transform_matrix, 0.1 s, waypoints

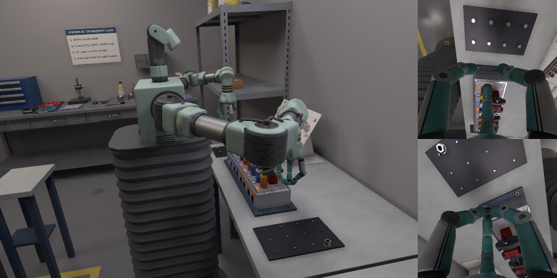R 424 -303 167, 0 0 -100, -55 83 0, 11, tips 0 -13 146, 12 7 145, -12 7 146. L 377 357 223, 0 0 -100, 82 57 0, 38, tips 0 27 147, 24 -14 147, -23 -13 147. Base. Camera 34 -1056 625, 15 93 -34, 98 -18 -6
right matrix: -0.833 -0.553 0.003 0.424 -0.553 0.833 -0.002 -0.303 -0.001 -0.003 -1.000 0.167; gripper: 0.011; thumb: 0.000 -0.013 0.146; index: 0.012 0.007 0.145; middle: -0.012 0.007 0.146
left matrix: -0.572 0.820 -0.001 0.377 0.820 0.572 0.000 0.357 0.000 -0.001 -1.000 0.223; gripper: 0.038; thumb: 0.000 0.027 0.147; index: 0.024 -0.014 0.147; middle: -0.023 -0.013 0.147
base: 0.000 0.000 0.000

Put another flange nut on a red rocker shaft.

right matrix: -0.763 -0.647 0.002 0.424 -0.647 0.763 -0.001 -0.225 -0.001 -0.002 -1.000 0.204; gripper: 0.000; thumb: 0.000 0.002 0.138; index: -0.006 -0.003 0.134; middle: 0.006 -0.004 0.134
left matrix: -0.566 0.824 0.004 0.377 0.824 0.566 -0.003 0.357 -0.005 0.002 -1.000 0.222; thumb: 0.000 0.027 0.146; middle: -0.023 -0.013 0.146
